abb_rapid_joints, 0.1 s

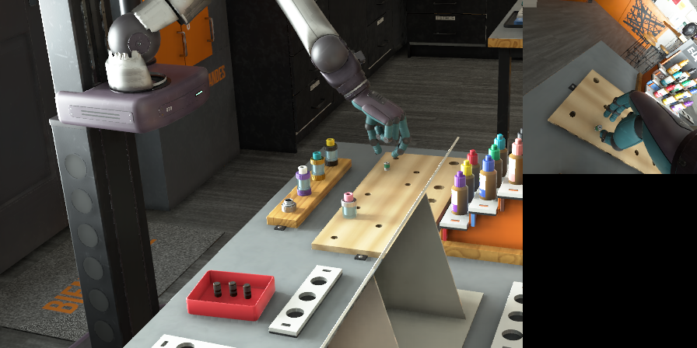R joints -48 60 -55 100 -76 -33 110, 614 100 60, -1 2 -100, 100 9 -1, 24, tips 15 27 124, 24 66 125, 6 66 126, -10 40 66, -21 39 60. Torso joints 681. Base. Camera 1266 -1505 733, -48 79 -38, 87 49 -8
MoveAbsJ [-47.9,60.1,-55.1,100.0,-75.9,-33.2,109.9], vmax, fine, tool0;
g_MoveTo 23.6;
Set_thumb [15.0,27.3,124.3];
Set_index [23.9,66.1,125.4];
Set_middle [5.8,65.9,125.6];
Set_ring [-9.9,40.3,65.7];
Set_little [-21.0,38.7,59.8];
Set_torso [681.3];
Set_base [0.0,0.0,0.0];

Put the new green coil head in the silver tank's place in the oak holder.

MoveAbsJ [-47.8,60.9,-54.5,100.3,-73.8,-33.0,108.2], vmax, fine, tool0;
g_MoveTo 23.5;
Set_thumb [15.1,27.4,124.3];
Set_index [23.9,66.0,125.4];
Set_middle [5.8,65.8,125.6];
Set_ring [-9.9,40.3,65.2];
Set_little [-20.8,38.6,59.9];
Set_base [0.1,0.0,0.0];
